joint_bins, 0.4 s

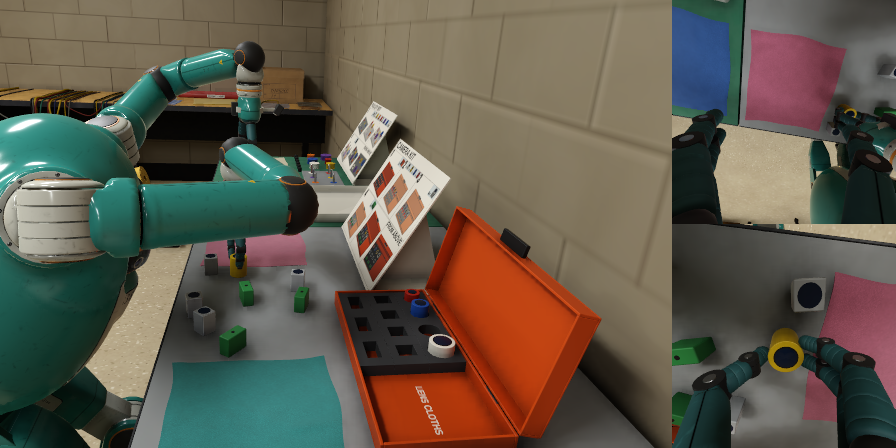R joints 118 15 -71 97 87 -94 15, 353 142 45, -1 0 -100, -2 100 0, 31, tips 0 -24 146, 12 24 147, -12 24 147. L joints 127 102 -69 118 -63 105 -41, 401 328 231, -1 0 -100, 0 -100 0, 126, tips 0 75 145, 12 -74 147, -12 -74 147. Torso joints 339. Base. Camera 250 -939 518, 27 90 -34, 96 -27 5

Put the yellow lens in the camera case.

130 128 130 127 130 126 128 33 128 128 128 128 128 128 128 128 128 128 128 128 128 128 128 128 255 128 128 128 128 128 128 128 128 128 128 128 128 128
